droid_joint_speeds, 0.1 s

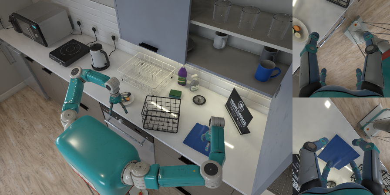R joints 80 79 -76 89 -80 87 115, 482 -432 170, 0 0 -100, -3 100 0, 79, tips 0 -49 124, 43 0 124, 0 43 124, -43 0 124. L joints 90 60 -59 126 -71 97 -2, 329 174 243, 1 0 -100, 0 -100 0, 126, tips 0 73 123, 73 0 123, 0 -73 123, -73 0 123. Torso joints 519. Camera -227 -597 1326, 50 46 -74, 62 -78 -6

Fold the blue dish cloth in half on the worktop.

[-0.09, -0.02, -0.02, -0.21, -0.02, -0.06, -0.22, 0.25, 0.000, 0.000, 0.000, 0.000, 0.000, 0.000, 0.000, 0.000, 0.000, 0.000, 0.000, 0.000, -0.29, 0.83, 0.31, 0.56, 0.25, -0.05, -0.27, 0.00, 0.000, 0.000, 0.000, 0.000, 0.000, 0.000, 0.000, 0.000, 0.000, 0.000, 0.000, 0.000, 0.000]
